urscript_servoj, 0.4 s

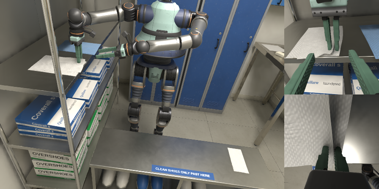R joints 68 63 -50 86 -102 108 -68, 457 -426 1064, 0 0 -100, -100 8 0, 10. L joints 83 -8 -96 66 -40 12 -56, 450 -317 1113, 9 -96 -25, -100 -9 0, 64. Torso joints 421. Camera 1379 -42 1541, -82 -2 -58, -10 99 9
servoj([1.1875, 1.1021, -0.8802, 1.4955, -1.7778, 1.8929, -1.1862]) # right
rq_move(222) # right
servoj([1.4440, -0.1458, -1.6809, 1.1470, -0.6957, 0.2038, -0.9845]) # left
rq_move(51) # left
set_torso([0.421])

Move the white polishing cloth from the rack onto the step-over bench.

servoj([1.1727, 1.1284, -0.8774, 1.5431, -1.7664, 1.8927, -1.1635]) # right
rq_move(239) # right
servoj([1.4431, -0.1451, -1.6817, 1.1483, -0.6961, 0.2027, -0.9846]) # left
